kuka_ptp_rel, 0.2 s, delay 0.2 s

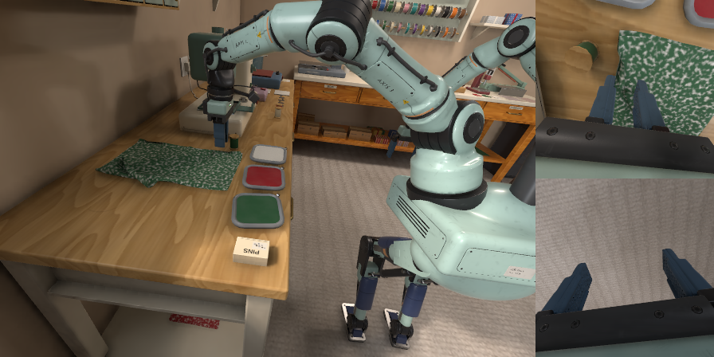R joints -38 52 -23 95 -7 34 28, 364 3 685, 0 0 -100, 0 100 0, 94. L joints -61 -42 -107 74 -44 69 38, 34 696 810, 0 0 -100, -100 -1 0, 26. Torso joints 242. Camera -609 525 1118, 84 3 -55, 10 -99 9

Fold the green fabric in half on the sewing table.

L: PTP_REL {A1 1.62, A2 0.14, A3 -0.87, A4 -1.55, A5 1.54, A6 0.21, A7 4.06}
L: GRIP(33.8)
